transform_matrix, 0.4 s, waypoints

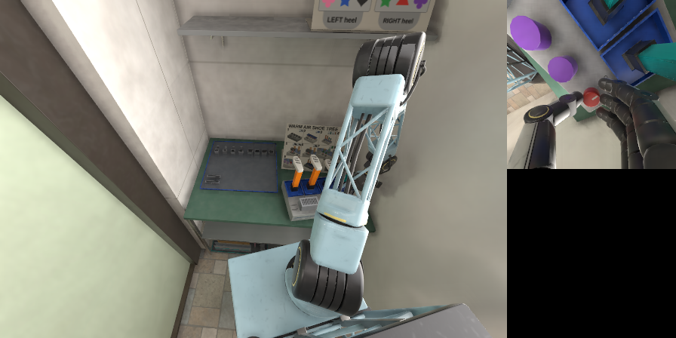R 391 -446 117, -5 1 -100, 67 -75 -4, 28, tips 0 -26 176, 30 20 177, 0 25 179, -30 20 177. Base. Camera 15 186 951, 62 -14 -77, -22 -98 0
matrix: 0.745 0.666 -0.052 0.391 0.667 -0.745 0.012 -0.446 -0.030 -0.044 -0.999 0.117; gripper: 0.028; thumb: 0.000 -0.026 0.176; index: 0.030 0.020 0.177; middle: 0.000 0.025 0.179; ring: -0.030 0.020 0.177
base: 0.000 0.000 0.000

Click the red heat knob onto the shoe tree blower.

matrix: 0.744 0.666 -0.051 0.391 0.667 -0.745 0.012 -0.447 -0.030 -0.043 -0.999 0.110; gripper: 0.013; thumb: 0.000 -0.022 0.176; middle: 0.000 0.018 0.177
